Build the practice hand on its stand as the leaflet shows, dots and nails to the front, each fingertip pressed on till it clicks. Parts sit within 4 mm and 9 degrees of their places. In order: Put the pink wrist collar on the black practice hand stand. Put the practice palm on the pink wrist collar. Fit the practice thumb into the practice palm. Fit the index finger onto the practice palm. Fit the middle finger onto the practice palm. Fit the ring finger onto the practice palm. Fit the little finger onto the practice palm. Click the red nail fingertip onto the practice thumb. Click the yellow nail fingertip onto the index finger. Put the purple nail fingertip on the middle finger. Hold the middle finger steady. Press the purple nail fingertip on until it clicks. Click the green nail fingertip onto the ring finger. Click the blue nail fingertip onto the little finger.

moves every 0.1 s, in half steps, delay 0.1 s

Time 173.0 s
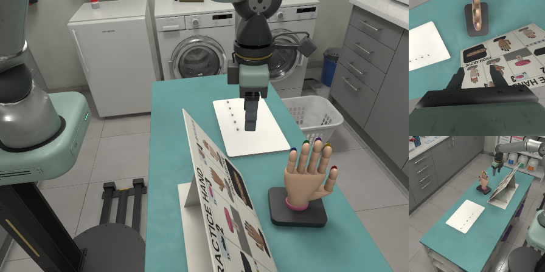C539 R519583365501600501492501400060e434493369

done
